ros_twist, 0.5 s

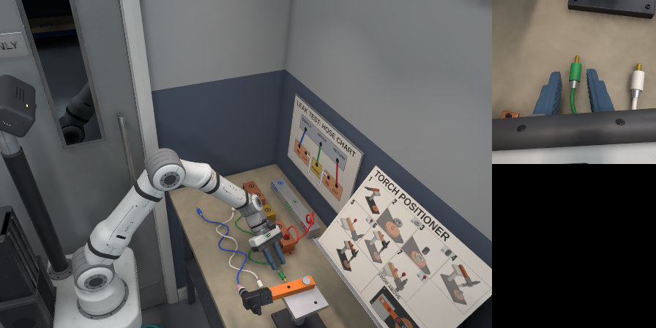R 650 -81 886, 27 -68 -68, -93 -38 0, 29. Camera 261 -825 1975, 25 74 -62, 95 -30 4

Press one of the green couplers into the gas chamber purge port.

twist: {linear: {x: 0.019, y: -0.030, z: -0.039}, angular: {x: -0.01, y: -0.01, z: -0.01}}
gripper: {position: 0.029}
